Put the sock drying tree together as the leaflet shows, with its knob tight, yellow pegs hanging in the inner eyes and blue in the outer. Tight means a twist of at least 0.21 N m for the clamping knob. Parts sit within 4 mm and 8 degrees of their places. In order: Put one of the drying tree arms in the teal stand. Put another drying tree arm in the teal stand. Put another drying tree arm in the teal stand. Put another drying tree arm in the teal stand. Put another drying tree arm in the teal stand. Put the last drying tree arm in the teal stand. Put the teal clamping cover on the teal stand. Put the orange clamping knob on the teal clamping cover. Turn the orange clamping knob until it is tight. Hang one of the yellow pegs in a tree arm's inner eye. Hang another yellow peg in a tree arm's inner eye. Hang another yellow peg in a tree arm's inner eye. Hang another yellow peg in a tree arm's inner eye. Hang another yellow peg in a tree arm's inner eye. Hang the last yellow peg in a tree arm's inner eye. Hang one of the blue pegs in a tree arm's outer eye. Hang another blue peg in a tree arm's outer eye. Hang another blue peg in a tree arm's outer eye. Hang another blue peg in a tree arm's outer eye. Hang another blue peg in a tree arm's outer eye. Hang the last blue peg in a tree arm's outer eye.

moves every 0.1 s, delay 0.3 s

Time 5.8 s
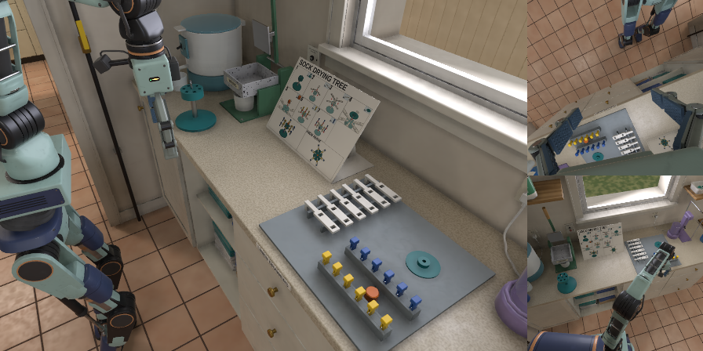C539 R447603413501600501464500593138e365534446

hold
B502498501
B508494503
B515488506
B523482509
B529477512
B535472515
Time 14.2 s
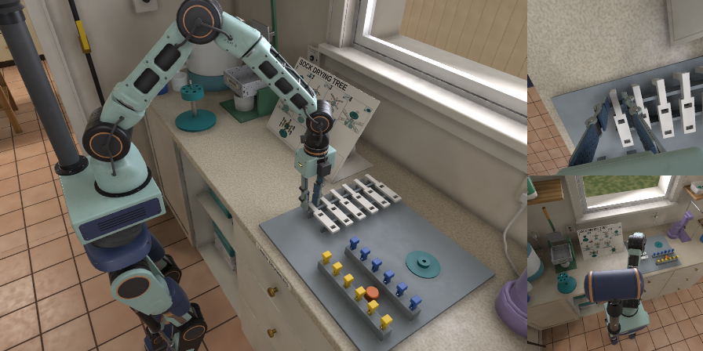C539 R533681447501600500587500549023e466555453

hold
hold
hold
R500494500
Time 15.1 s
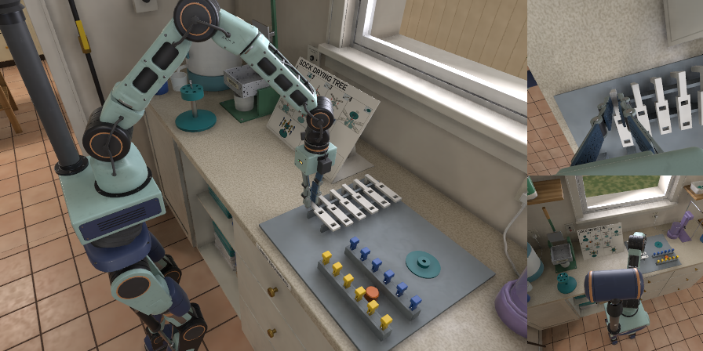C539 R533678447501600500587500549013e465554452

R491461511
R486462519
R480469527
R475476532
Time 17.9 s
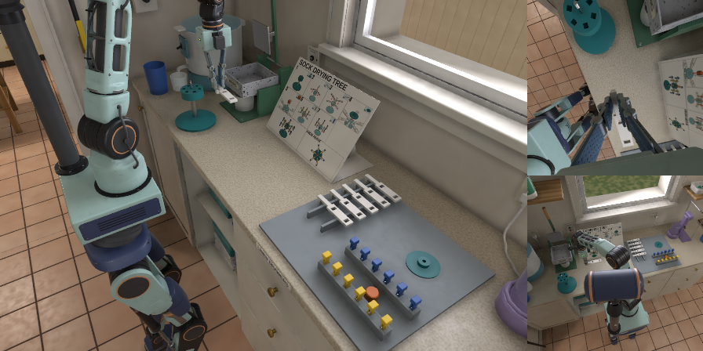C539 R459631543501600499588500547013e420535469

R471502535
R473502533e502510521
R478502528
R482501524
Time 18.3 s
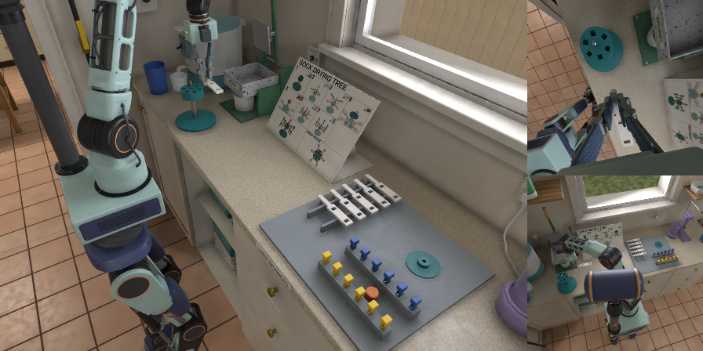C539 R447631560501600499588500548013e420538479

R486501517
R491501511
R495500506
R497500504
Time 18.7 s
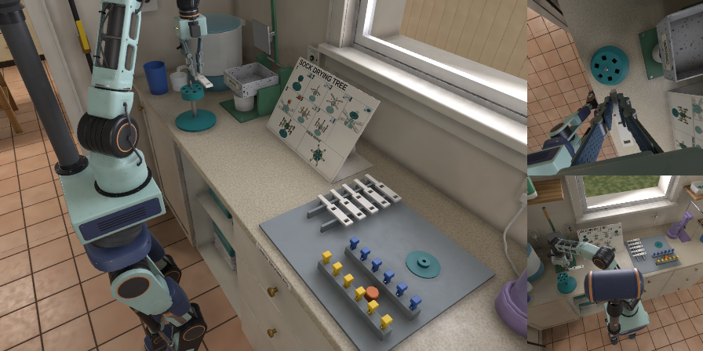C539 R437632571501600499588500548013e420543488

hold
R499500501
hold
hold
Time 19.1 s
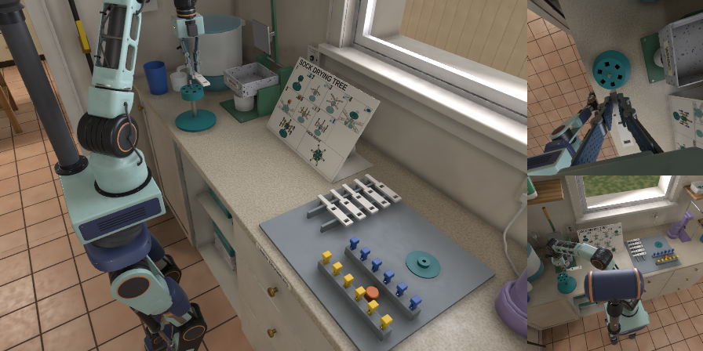C539 R435632574501600499588500548013e419544490

hold
R500505500500501500500
R499511500
R499515500
R499515501
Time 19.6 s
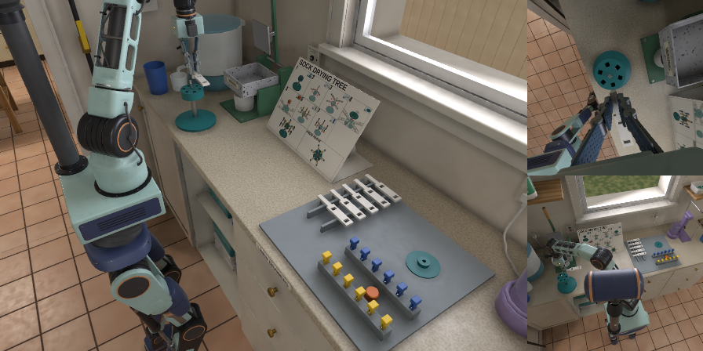C539 R435632574501600499588500547013e419544490

R499515500
R499513500
R499510500
R499506501
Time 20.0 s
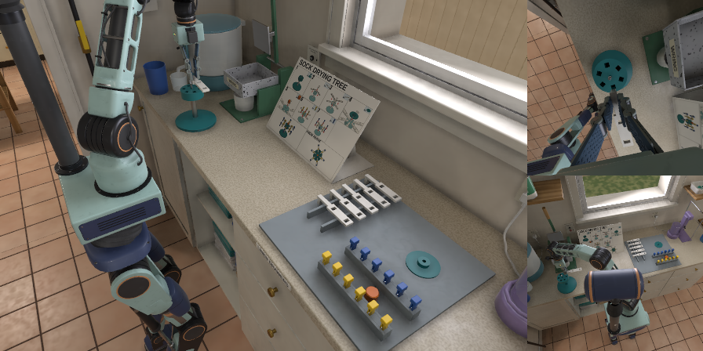C539 R435639574501600499588500547013e419545492

R500503501
R500502500
hold
hold
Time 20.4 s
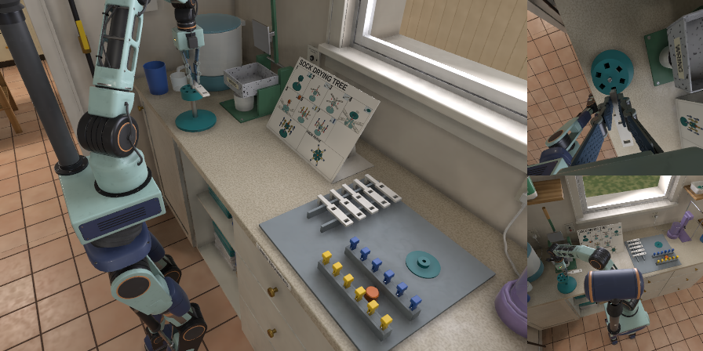C539 R434643575501600499588500547013e420546493

R500500500
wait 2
R500504500501499500500
R499508500
R499508500
R500506500
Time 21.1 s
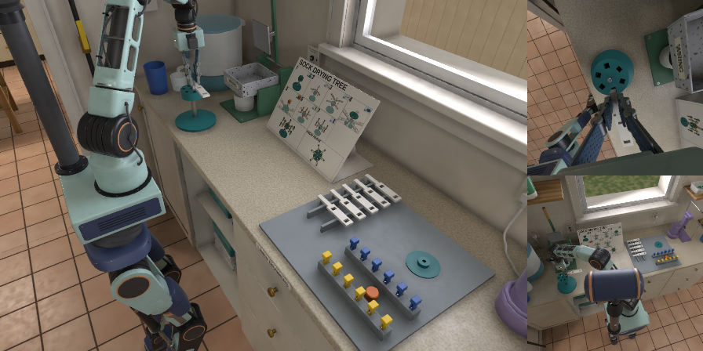C539 R434643575501600499588500547013e420546493

R500504501
R500503500
R500503500
R500503500
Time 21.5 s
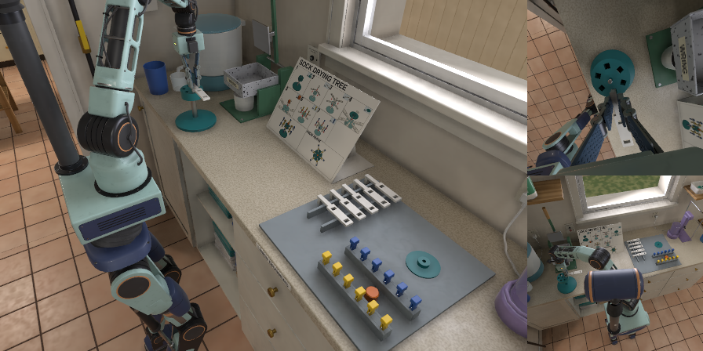C539 R434646575501600500588499548013e420546494

R500502500
R500502500
hold
hold
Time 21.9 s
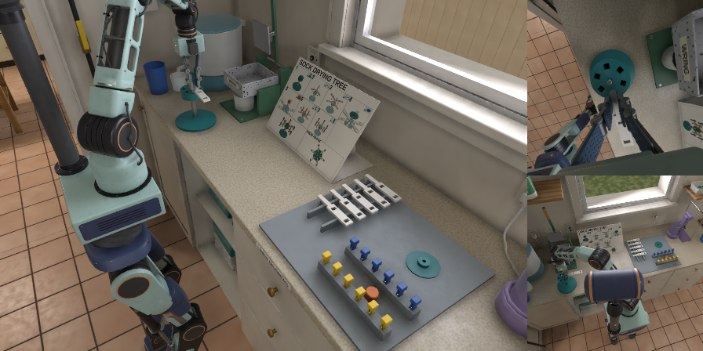C539 R434648575501600500588499548013e420547494

hold
R500502500
R500504500
R500505500
R500505500
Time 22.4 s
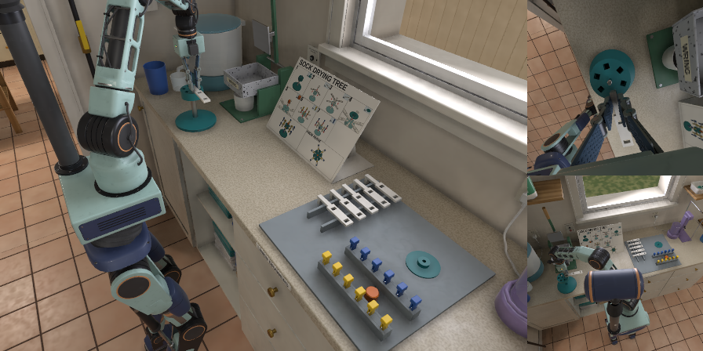C539 R434648575501600500588499548013e420547494

R500506500
R500506500
R500505500
R500504500
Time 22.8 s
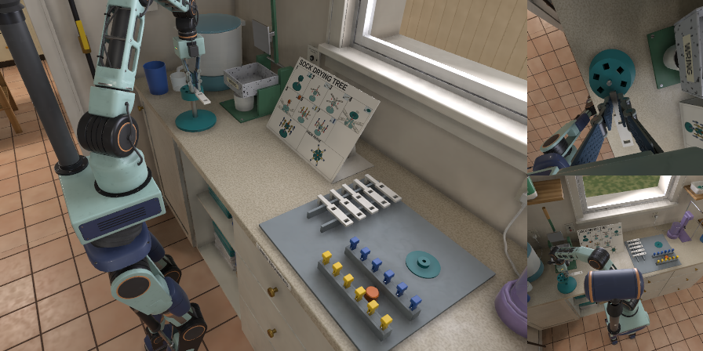C539 R434650575501600500588499548013e420547495

R500503500
R500504500
hold
hold
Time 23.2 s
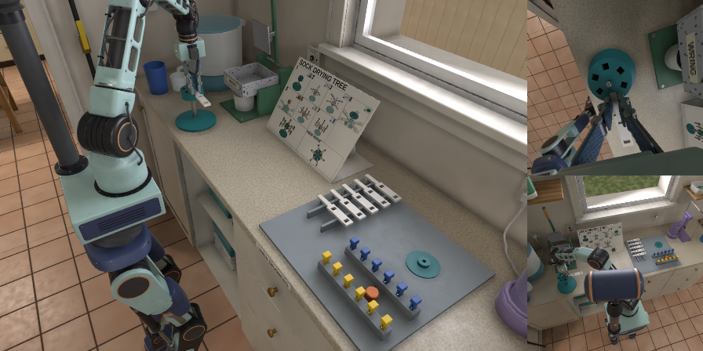C539 R434652575501600500588499548013e420548495

hold
R500505500
hold
hold
R500506500
R500507500
R500508500
hold
R500509500
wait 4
R500507500
R500504500
R500502499
R500500499
hold
R500499500
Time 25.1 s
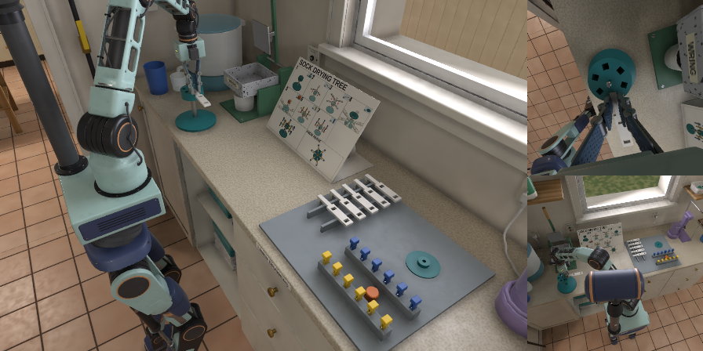C539 R434652575501600500588499548013e420548495

R500498500
hold
hold
hold
hold
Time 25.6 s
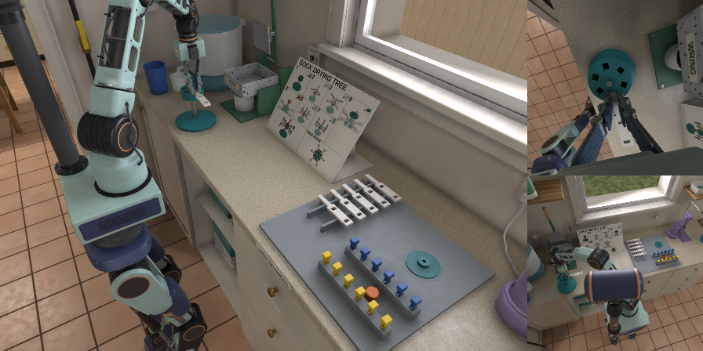C539 R434652575501600500588499548013e420547495

R500501500
R500502500
R500503500
hold
R500502500
hold
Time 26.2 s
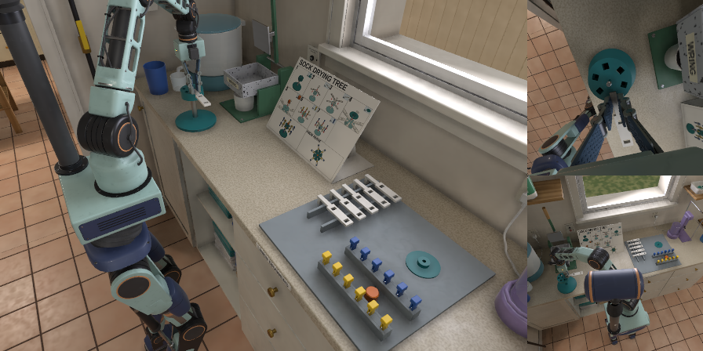C539 R434652575501600500588499548013e420548495

hold
R500502500499500500517
hold
R500502500500500500500
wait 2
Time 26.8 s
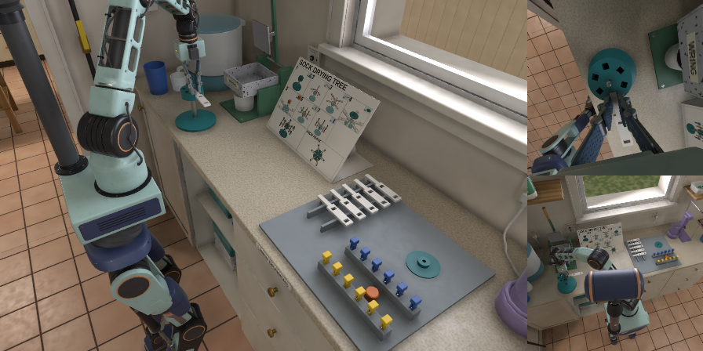C539 R434652575501600499588500548017e420548496

hold
R500500500
R500495500
R500489500
R500484500
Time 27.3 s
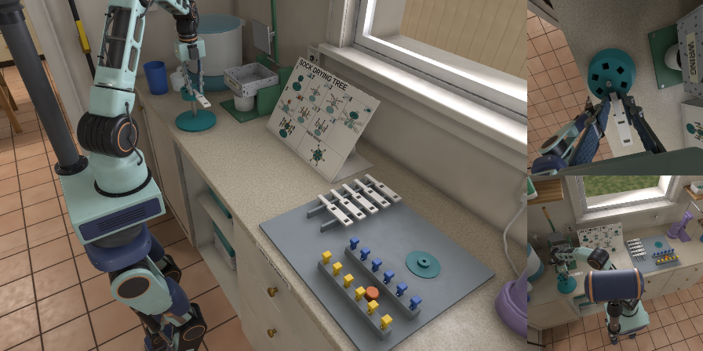C539 R434652575501600500588499548029e420548496

R500485500
R500489500
R500493501
R500496500
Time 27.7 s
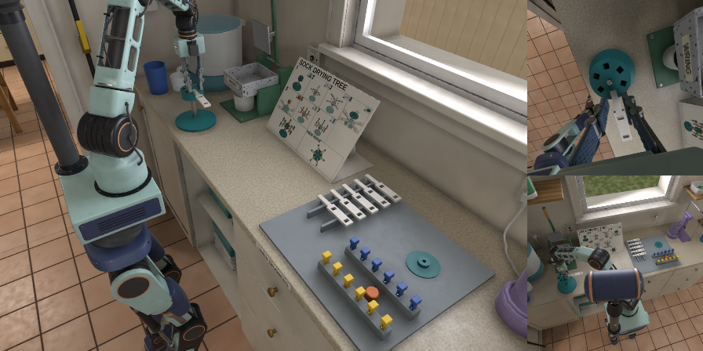C539 R434648575501600500588499548030e420547494

R500498500
R500499500
R500499500
hold
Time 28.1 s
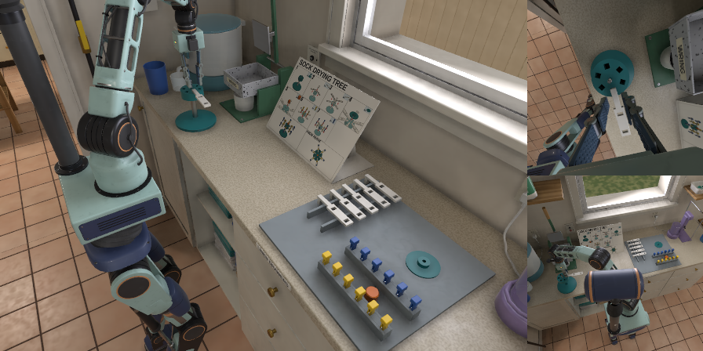C539 R434645575501600500588499548030e419546493

hold
hold
R505498495
R511496490
R517494485
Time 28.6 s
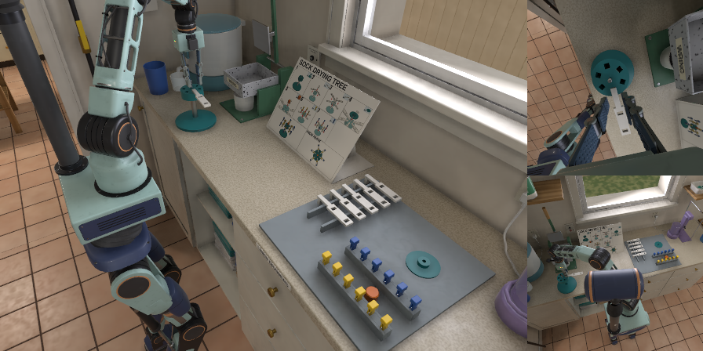C539 R434644575501600500588500548030e419546493

R522494481
R526494476
R530493472
R533494468
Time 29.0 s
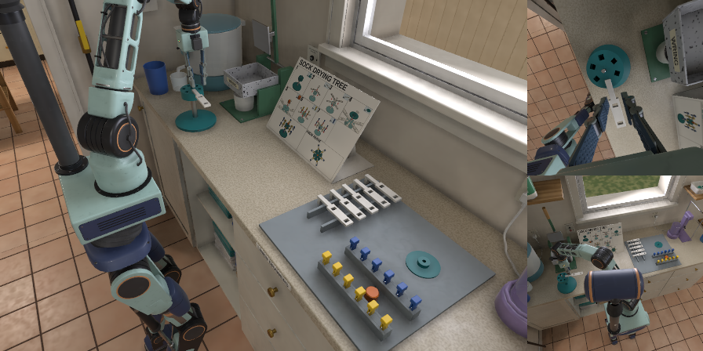C539 R440642570501600500588499548030e420544490

R534496466
R533499465
R533502464
R533504464
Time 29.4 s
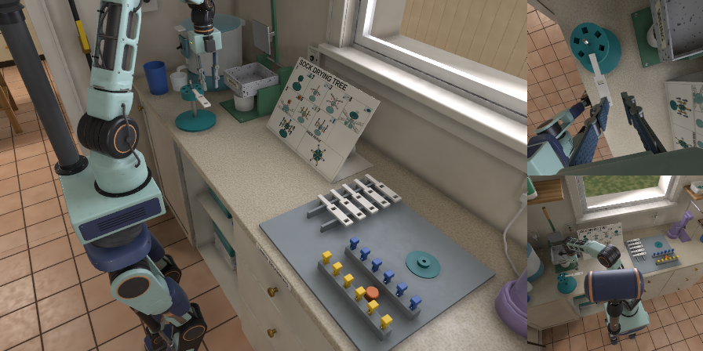C539 R453640557501600500588499548030e422540481

R533505465499499500500
R532506465
R532505465
R532505464
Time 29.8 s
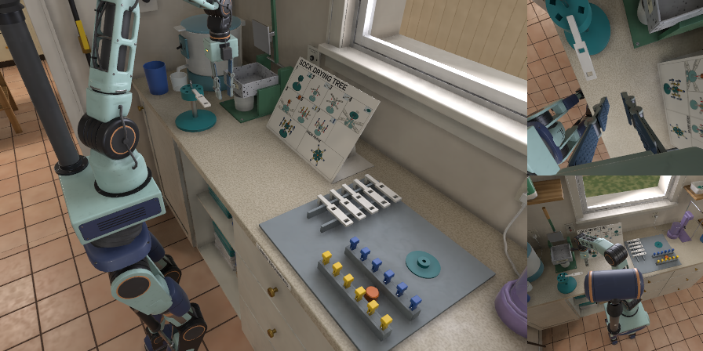C539 R467641541500600500588500548030e424537473

R531506464
R531505464
R532505464
R532506464500499500500
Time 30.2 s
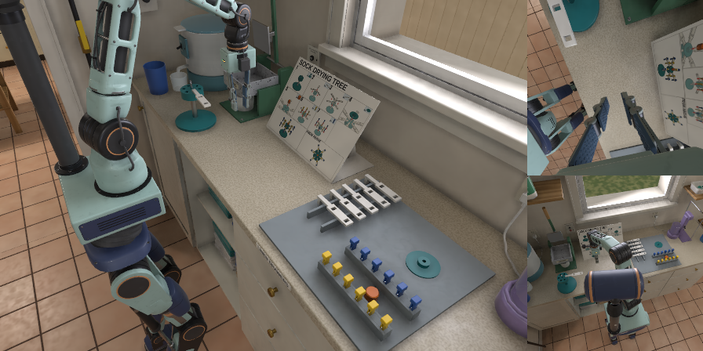C539 R481643525500600500587500548030e427536468

R531507464
R532507464
R532506464
R532506464
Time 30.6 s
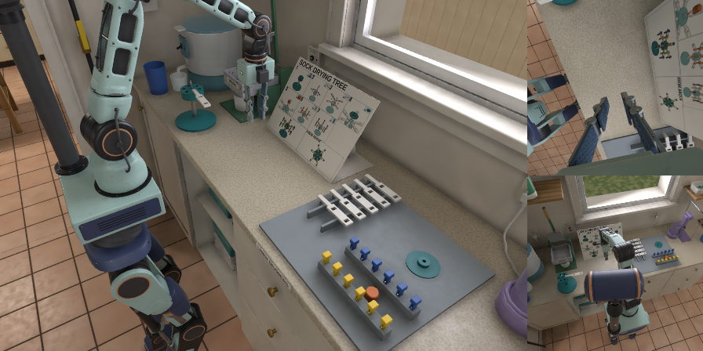C539 R495646509500600500587500549030e431536464

R532506464e518506492
R532506464
R532506463
R532505465500499499500
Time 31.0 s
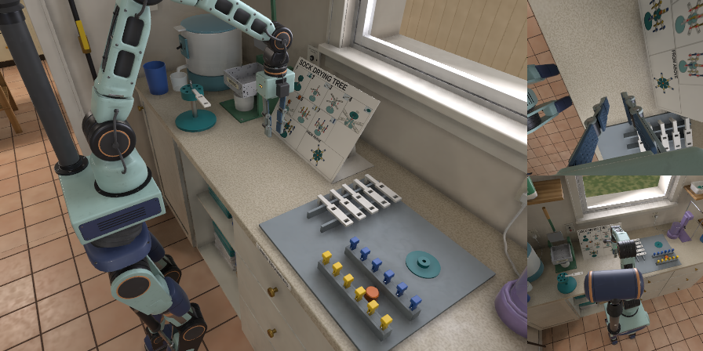C539 R509648493500600500587500549030e437538462

R532505465
R532506464
R532507463
R531510464
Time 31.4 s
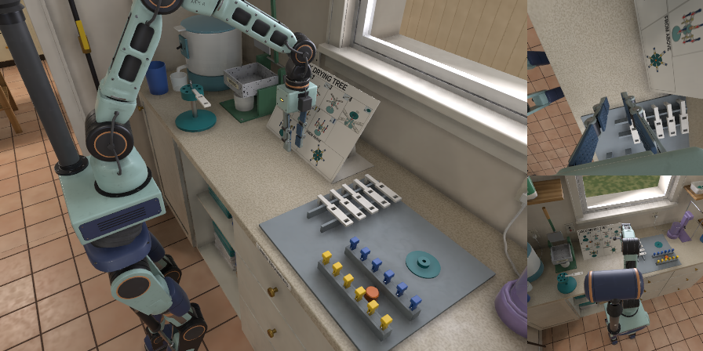C539 R523651477500600500587500550030e446541459

R529516467
R524525473
R517531481
R510532488499500499500
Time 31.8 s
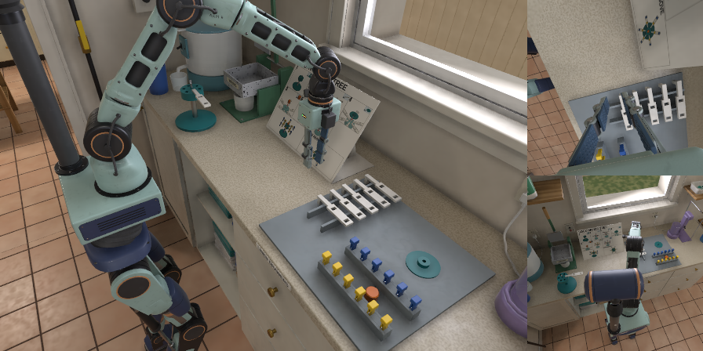C539 R536655461500600500587500550030e456547455

R505530494
R502522498
R500514500
R499508500
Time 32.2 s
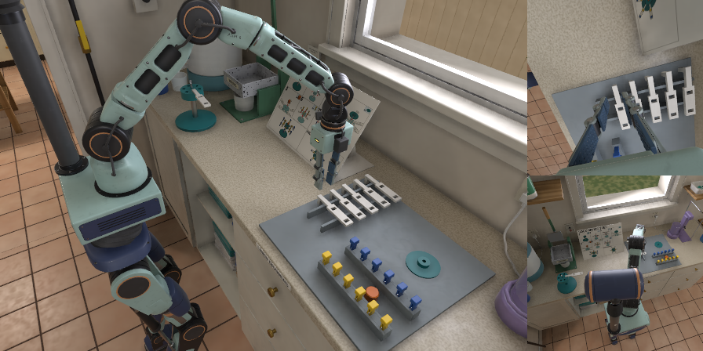C539 R543668453500600500587500550030e466555452

R500505500
R500503500
hold
hold
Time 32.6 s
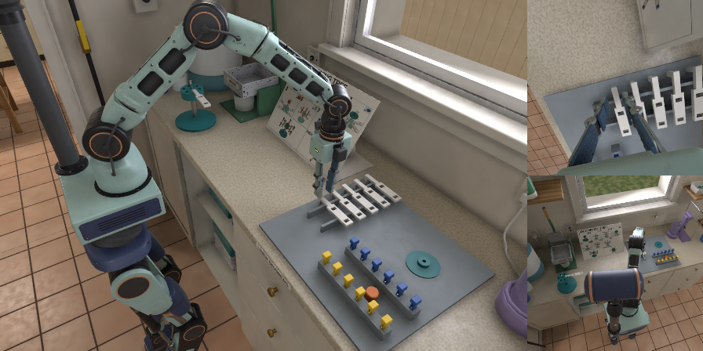C539 R543674453500600499587500550030e469558453

R500500500
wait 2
R500504500
R500509500
R500512501
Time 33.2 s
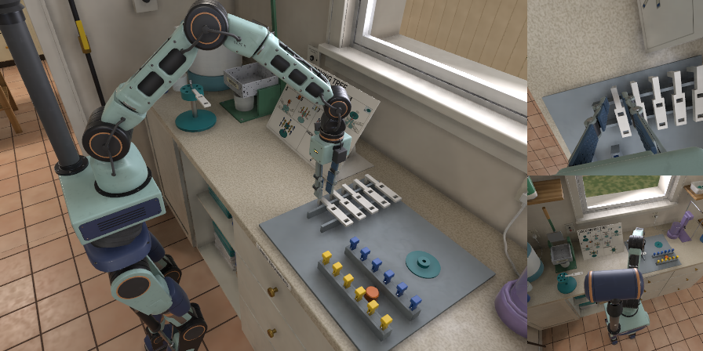C539 R543675453500600499587500550030e469558453

R500512501
R500509501
R501506500
R501504500
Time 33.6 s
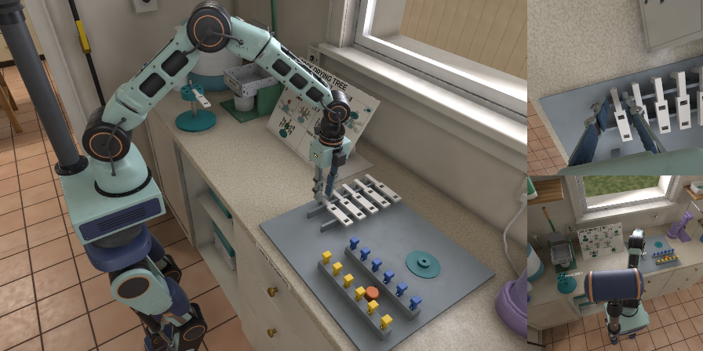C539 R543678453500600499587500550030e470559453

hold
R500501501
hold
hold
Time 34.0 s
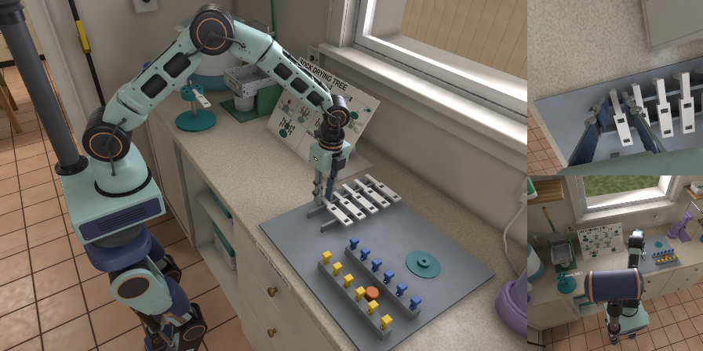C539 R543681453500600499587500550030e472561453

hold
R500500499500500500470
hold
hold
hold
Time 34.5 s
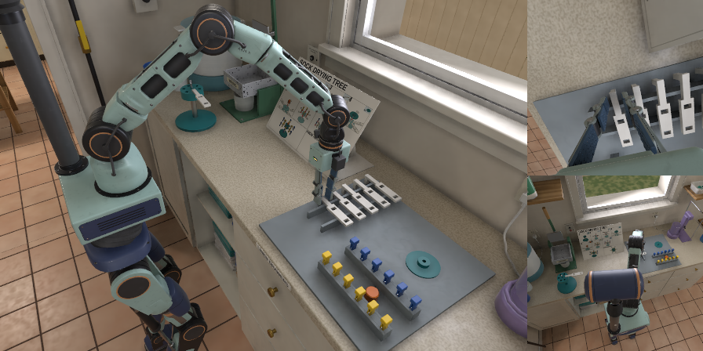C539 R543681453500600499587500550030e472561453

hold
hold
hold
hold
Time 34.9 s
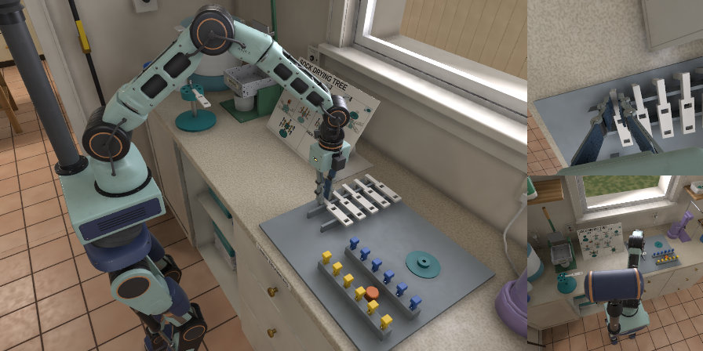C539 R543681453500600499587500550013e472561453

R500493500
R500485500
R499477500
R499472501
R498466503500499500500
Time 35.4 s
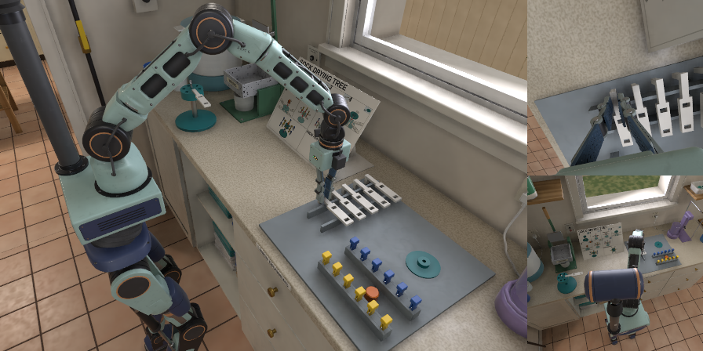C539 R543679453501600499587500550013e471560453

R495461506500497500500e483483496
R487461513500494501500
R480463520500490501500
R474472528500487500500
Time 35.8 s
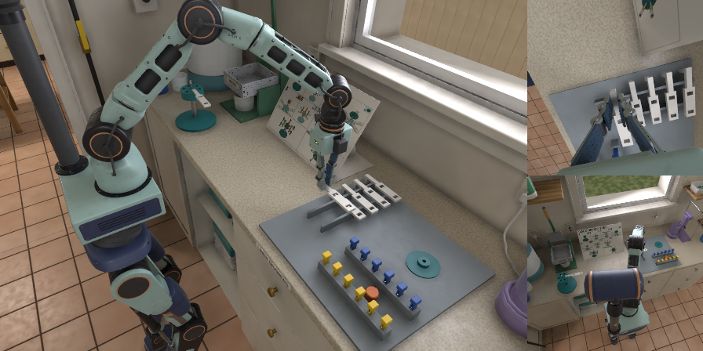C539 R543666454501600499586499551013e466555453

R470479532500486500500
R468484533500485501500
R467487534500483501500
R467490534500483501500
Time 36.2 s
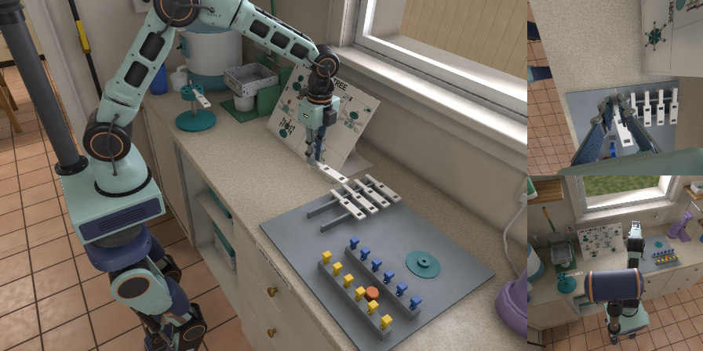C539 R533651464502600500577499564013e455546453

R468490534500483501500
R469489533500482501500
R469489532500482501500
R469489532500482501500
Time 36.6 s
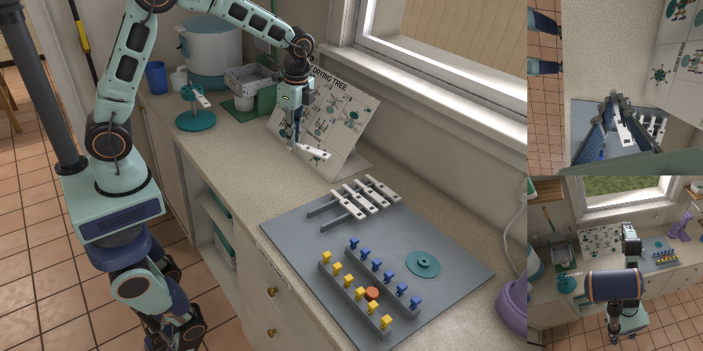C539 R519646479501600500558499581013e444539455

R470490532500483500500
R471491531501483500500
R472491530501483501500
R472492530500483501500
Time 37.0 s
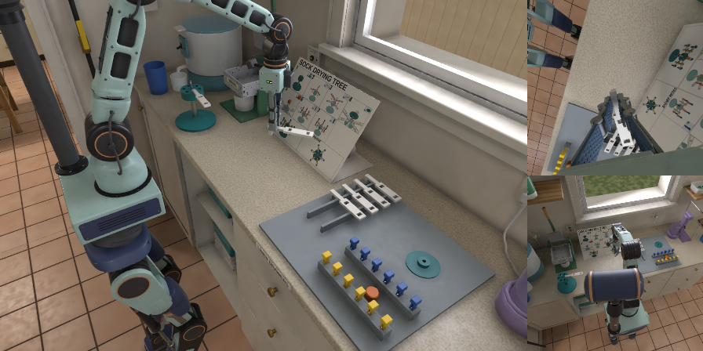C539 R506641493501600500534500594013e435536457

R473492530500483500500
R473492531500482500500
R473492530500482501500
R473493531500482501500
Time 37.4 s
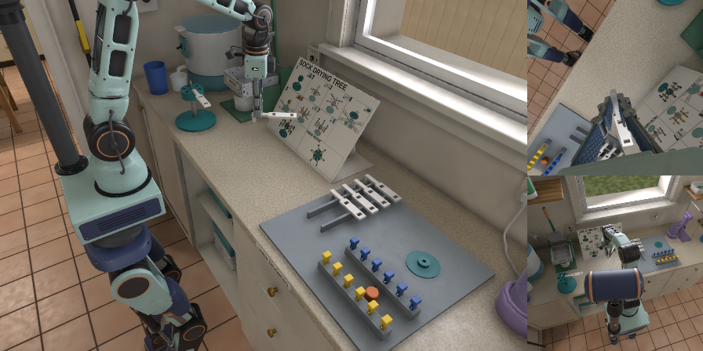C539 R494637507501600500508500600013e429534458

R473494531501483500500
R473494533501483500500
R473494533500483500500
R473495535500482501500
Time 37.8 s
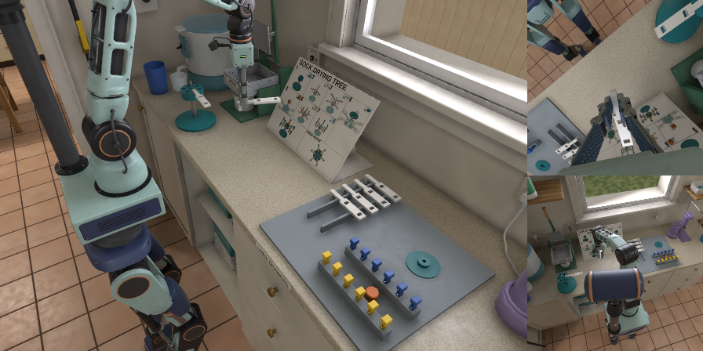C539 R482634521501600500481500598013e426534460

R474496536501483500500
R473497537501483500500
R472497540500482500500
R474497541500483500500
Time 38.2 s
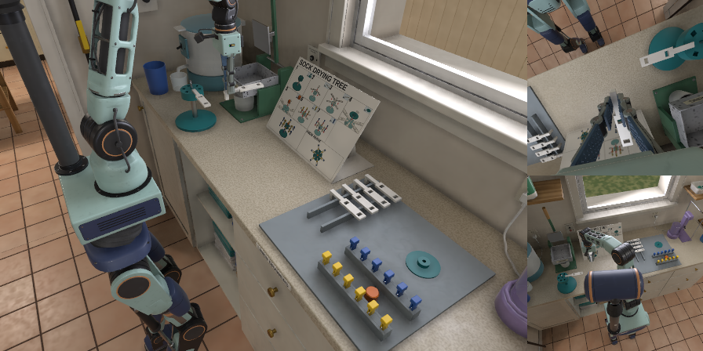C539 R470632536501600501456500590013e426534464

R474498542501483501500
R474500542501484500500
R474501542501485500500
R475501542501486500500e507518529
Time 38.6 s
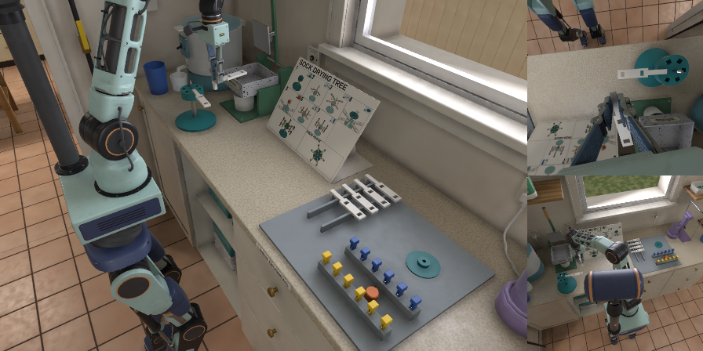C539 R458630554500600500434500575013e428538473

R475500542501488500500
R475501542501491500500
R474502542501494500500
R478509536
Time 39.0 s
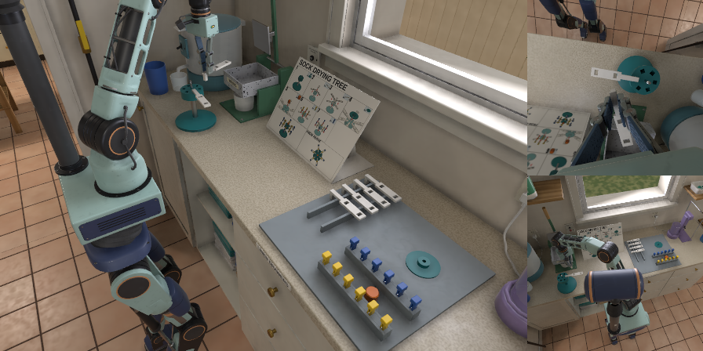C539 R447630573500600501419500558013e431545486

R482517529
R488524519
R495525509
R499519503
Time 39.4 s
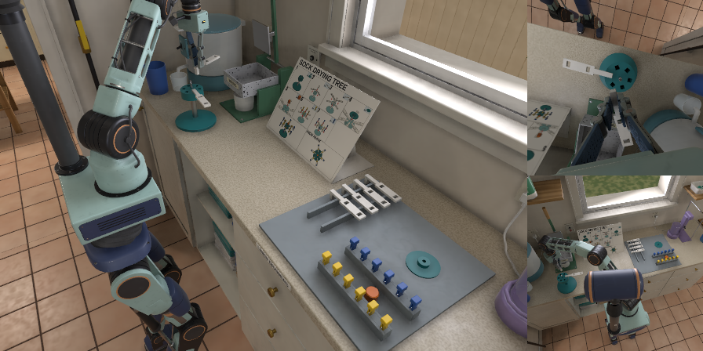C539 R437633590500600501415500552013e430555501

R500513500
R500507500500500500500
R500504500
R500502500
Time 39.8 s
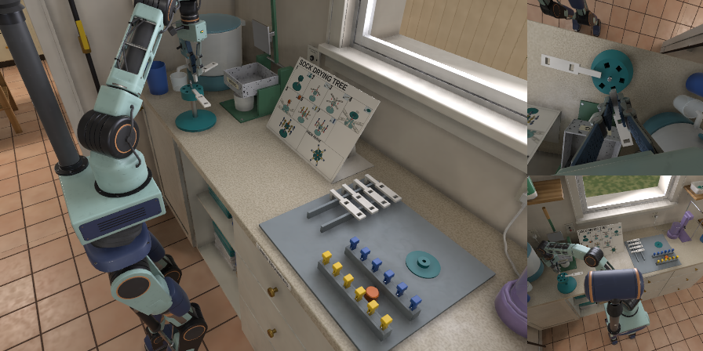C539 R435642594500600501415499552013e429561506

R500501500
hold
hold
R500503499
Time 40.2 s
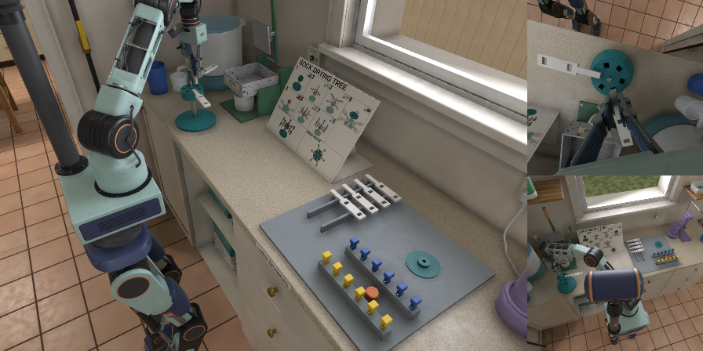C539 R435644594500600501415499552013e430561507

R500505498
R500504499
R500503500
R500504500
R500504500
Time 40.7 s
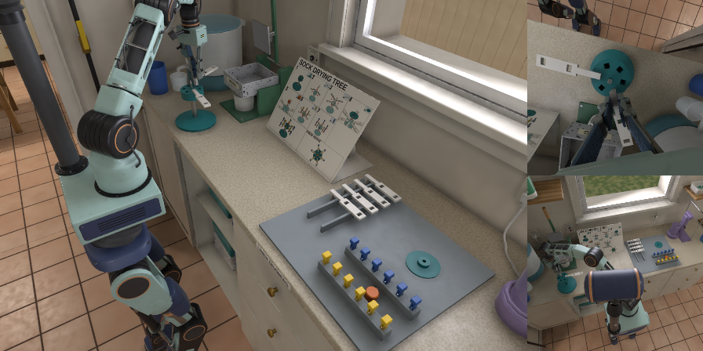C539 R435646593500600501415499552013e430561506

R500503500
R500502500
hold
R500501500
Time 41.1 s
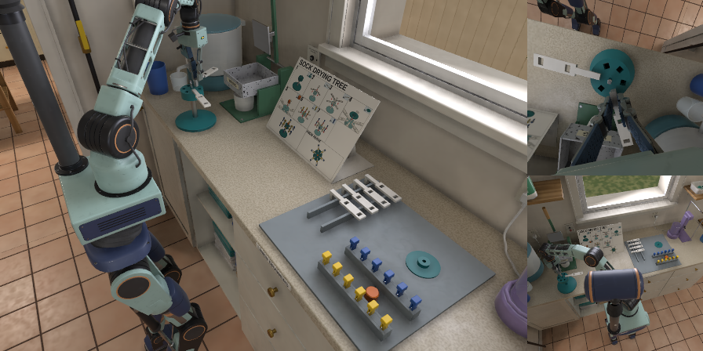C539 R435647593500600501415499552013e430561507

hold
hold
hold
R500502500
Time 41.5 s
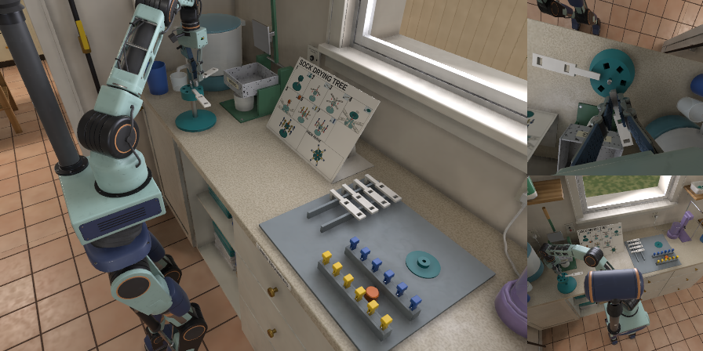C539 R435648593500600501415499552013e430561507

R500504500
R500506500
R500506500
R500506500
R500506500
